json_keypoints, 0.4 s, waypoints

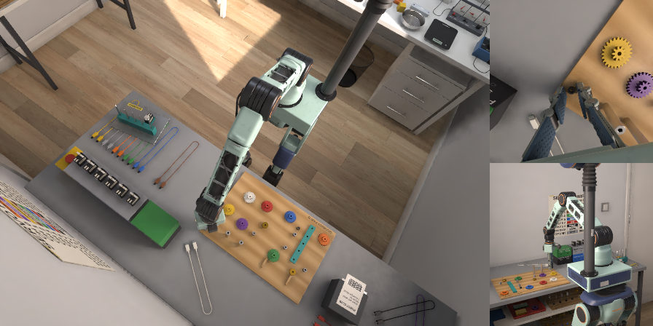R 599 52 32, 0 0 -100, -77 64 0, 23. Base. Camera 781 187 1173, -39 -14 -91, -56 82 11
{"arm": {"points": [598.5, 52.3, 152.1, 615.0, 38.2, 32.1, 582.1, 65.3, 32.0]}, "base": [0.0, 0.0, 0.000]}

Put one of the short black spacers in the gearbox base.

{"arm": {"points": [598.4, 52.3, 152.1, 609.6, 42.6, 32.1, 587.5, 60.9, 32.0]}, "base": [-0.1, 0.1, 0.000]}
